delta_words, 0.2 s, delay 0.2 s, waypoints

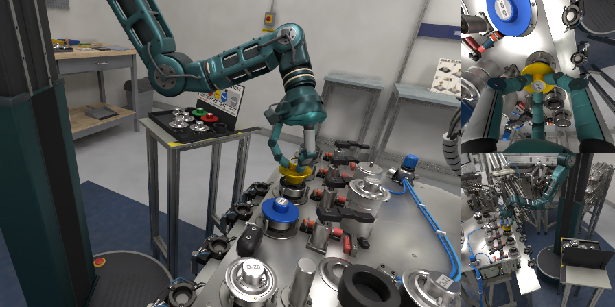R 165 254 512, 12 99 -4, -22 6 97, 22, tips 0 -19 151, 17 10 151, -17 10 152. Base. Camera 338, 4 43 90, 100 -10 0

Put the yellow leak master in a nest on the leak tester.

R down 1 away 1 ccw 1 close 14t500519491i477487486m524486485 B500500501
